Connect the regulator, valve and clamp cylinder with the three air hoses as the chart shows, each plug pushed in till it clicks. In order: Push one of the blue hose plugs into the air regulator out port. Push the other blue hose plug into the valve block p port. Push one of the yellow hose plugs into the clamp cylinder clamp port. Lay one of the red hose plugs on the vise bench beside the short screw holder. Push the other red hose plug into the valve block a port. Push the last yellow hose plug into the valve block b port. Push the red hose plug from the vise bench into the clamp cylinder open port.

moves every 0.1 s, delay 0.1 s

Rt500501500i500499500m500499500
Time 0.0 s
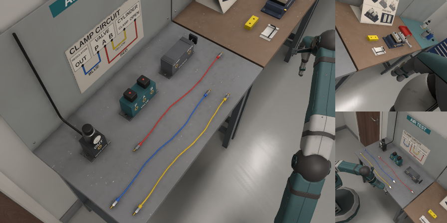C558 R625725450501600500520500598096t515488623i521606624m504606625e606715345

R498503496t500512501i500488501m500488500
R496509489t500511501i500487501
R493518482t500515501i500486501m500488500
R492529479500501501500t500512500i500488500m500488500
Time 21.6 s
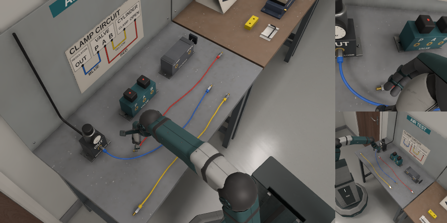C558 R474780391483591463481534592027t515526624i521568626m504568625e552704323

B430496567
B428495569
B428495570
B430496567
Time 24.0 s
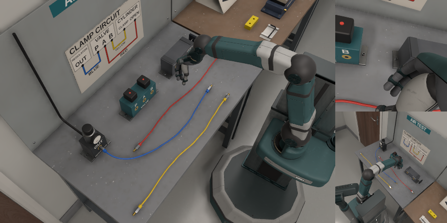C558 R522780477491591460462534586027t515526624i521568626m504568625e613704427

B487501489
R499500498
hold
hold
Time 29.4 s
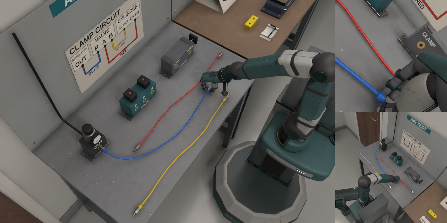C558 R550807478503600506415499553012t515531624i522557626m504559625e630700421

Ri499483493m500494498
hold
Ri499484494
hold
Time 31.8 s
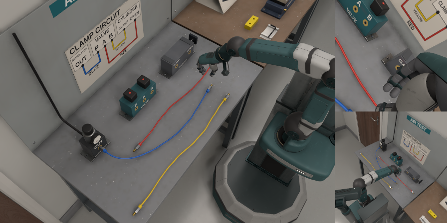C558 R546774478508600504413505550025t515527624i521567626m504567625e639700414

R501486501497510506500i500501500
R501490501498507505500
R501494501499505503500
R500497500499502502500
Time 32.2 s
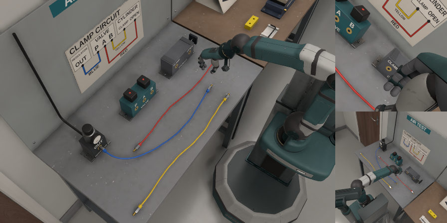C558 R546770478501600501419500559027t515526624i521567625m504568625e641700412

hold
R500499500500500500500
hold
R500500500
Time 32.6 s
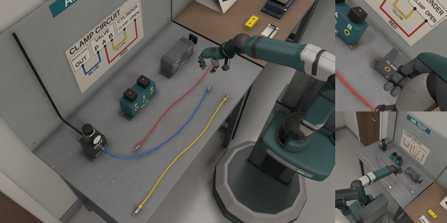C558 R546769478500600500420500560027t515526624i521567625m504568625e641700412

R502508501
R504519503502498499500
R507533505503497498500
R510543507504496497500
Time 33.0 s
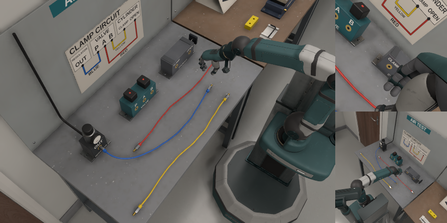C558 R547775479501600502419500558027t515526624i521568625m504568625e641700412

R511543507504497497500
R510536506503497498500
R508525505502499499500
R506517504502499499500
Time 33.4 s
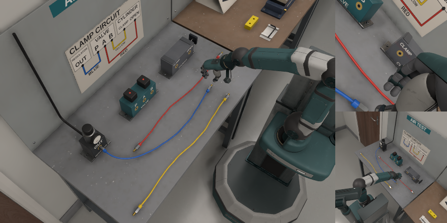C558 R552791481504600507416500555027t515526624i521568625m504568625e637700415

R504509503
hold
hold
hold
R498506497
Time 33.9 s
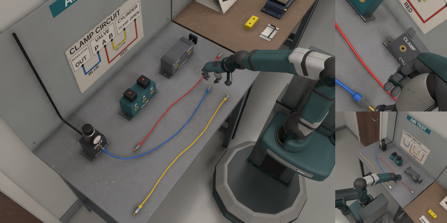C558 R553794482505600508416500554027t515526624i521568625m504568625e636700416

R496513494499499500500
R495521491499498500500
R495525491500498500500
R496523494
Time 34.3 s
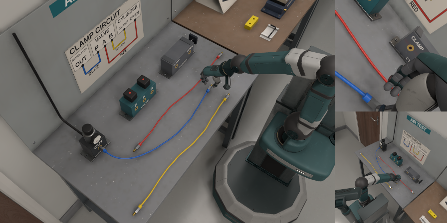C558 R551800480505600507415500553027t515526624i521568625m504568625e634700417

R498518497500499500500
R499512499
R500508500
hold
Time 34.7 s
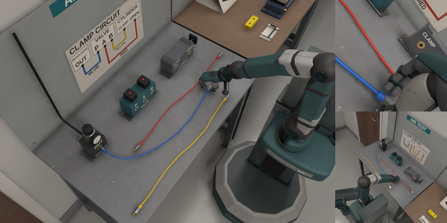C558 R551807479505600507415500552027t515526624i521567625m504568625e629700421

hold
Rt500505500i500495500m500495500
hold
Rt500505500i500495500m500495500
Rt500504500i500493500m500495500
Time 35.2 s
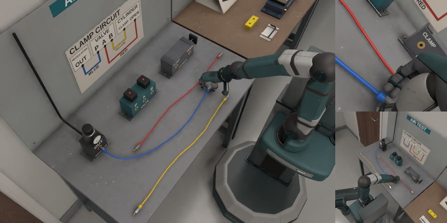C558 R550807479504600508415500552019t516530624i521565626m504564625e629700421

Rt500504500m500495500
Rt500504500i500492499m500495500
R502503499t499499500i500490499m500499500
Ri500491499m500500499
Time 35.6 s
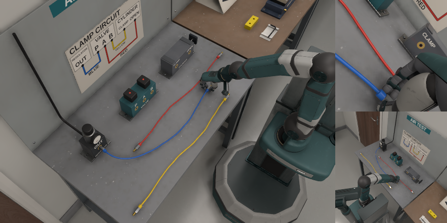C558 R550807479504600508415500552014t516532625i521561626m504560626e630700421

Rt500505499i500495499m500497499
Rt501515496i499491496m500494498
Rt502522493i499487494m500492497
Rt502522492i499485494m500492497
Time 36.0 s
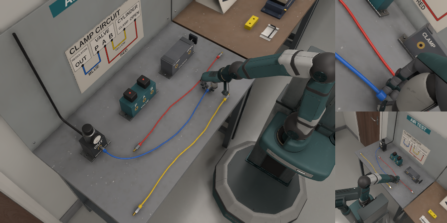C558 R550807479504600508415500552011t515533625i521559626m504559626e630700421

Ri499485494
Rm501492496
hold
hold
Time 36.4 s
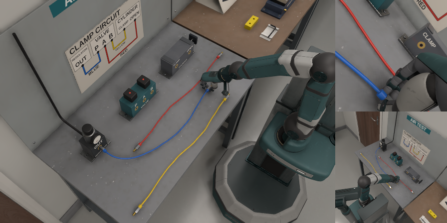C558 R550807479504600508415500552010t516534624i520559626m504559625e630700421

R501490500
R500478500500498498500
R497466500501493495500
R493462499502489491500
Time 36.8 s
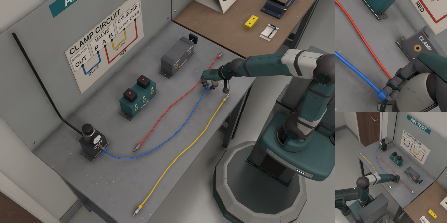C558 R551802479506599508413501550010t516534624i520559626m504559625e632700419

R489464499502486490500
R487469499502485490500
R485476498501484490500
R482481497501484490500
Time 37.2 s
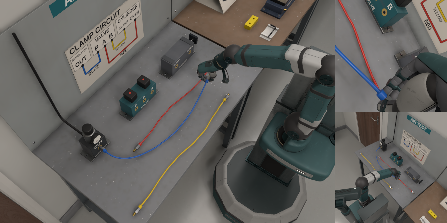C558 R547787479518597514406513532010t516534624i520559626m504559625e633700418

R480486497501484491500
R478490496501484491500
R476492496501484492500
R475493496501484492500
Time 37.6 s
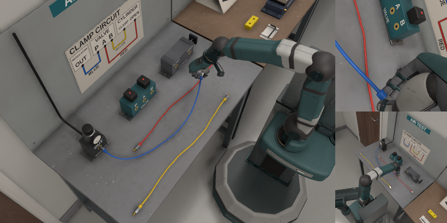C558 R537781478528594522404527507010t516534624i520559626m504559625e624701423

R478495497501487493500
R481497497500489495500
R485498497500492497500
R489499497500495498500
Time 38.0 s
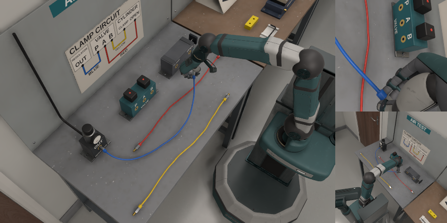C558 R530780477531591527406534493010t516534624i520559626m504559625e617703426

R494500498
R498500499500499500500
hold
hold
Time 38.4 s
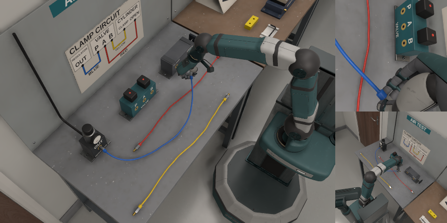C558 R528780477531591528407535490010t516534624i520559626m504559625e614703427

B501500500
B509500501
B523500502
B538500503
